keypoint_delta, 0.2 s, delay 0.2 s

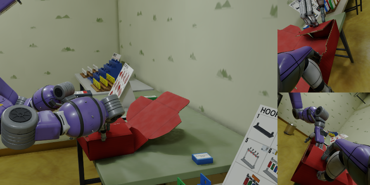R -149 409 1180, -9 93 37, -23 -38 90, 36, tips 15 21 124, 21 72 125, 4 72 125, -13 73 122. L -253 482 1322, -8 100 4, -90 -9 43, 92, tips 15 8 124, 21 -106 124, 4 -93 127, -13 -107 121. Base. Camera 1305, -1 21 98, 100 3 0

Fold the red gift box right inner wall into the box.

R500502500499498504501502496t500500500i500497500m500500500r500500500 L493434493481496482502504512t500504499i500500500m500488498r500500500 B500500500
